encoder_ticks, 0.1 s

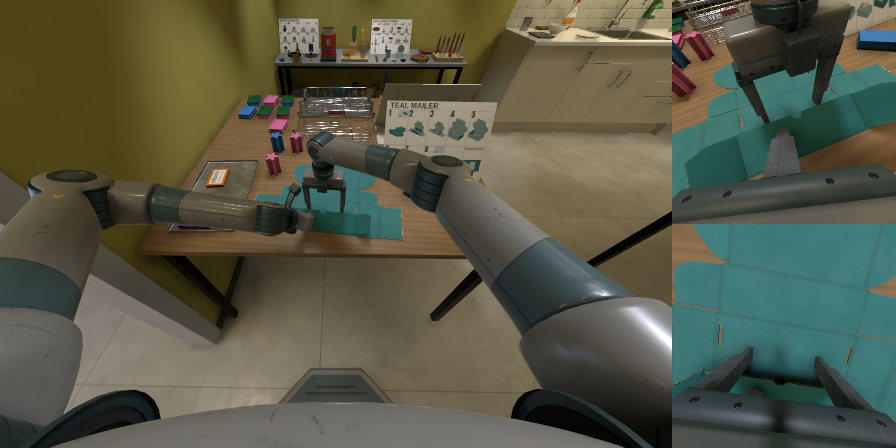R joints 77 1 -89 55 -101 83 -118, 708 39 795, 1 0 -100, -13 -99 0, 112. L joints 78 37 -109 116 22 -58 84, 651 88 816, 66 -27 -70, -38 -92 0, 0. Torso joints 681. Base. Head 0 50. Camera 126 1 1402, 64 0 -77, 0 -100 0
2924,2061,1032,2676,896,2990,706,112,2941,2464,812,3373,2294,1391,2999,0,681,0,0,2048,2047,2617

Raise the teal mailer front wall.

2918,2058,1031,2668,897,2988,700,112,2931,2457,810,3349,2285,1404,2999,0,680,0,0,2048,2047,2617
